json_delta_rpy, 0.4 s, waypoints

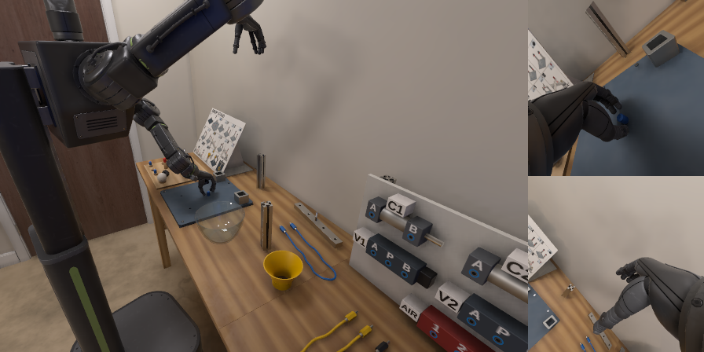R 517 -142 582, 0 0 -100, 100 0 0, 81, tips 13 -10 103, 18 89 104, 3 89 105, -11 90 102, -24 88 86. L 417 6 27, 9 1 -100, -100 -3 -9, 28, tips 12 -19 104, 20 -60 105, 5 -60 105, -9 -33 55, -18 -33 48. Base. Camera -139 -853 590, 65 62 -44, 69 -72 2

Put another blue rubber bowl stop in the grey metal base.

{"right": {"position": {"x": 0.0, "y": -0.1, "z": 0.1}}, "left": {"position": {"x": -5.5, "y": 41.0, "z": 36.5}, "rotation": {"roll": 0.0, "pitch": 0.7, "yaw": 0.0}, "thumb": {"thumb_x": 0.2, "thumb_y": 0.2, "thumb_z": 0.0}, "index": {"index_x": 0.1, "index_y": -0.5, "index_z": 0.0}, "middle": {"middle_x": 0.0, "middle_y": 0.1, "middle_z": 0.0}, "ring": {"ring_x": -0.1, "ring_y": 0.0, "ring_z": 0.4}, "little": {"little_x": 0.5, "little_y": 0.0, "little_z": 2.6}}, "base": {"forward": -0.1, "left": 0.1, "turn_left": 0.0}}
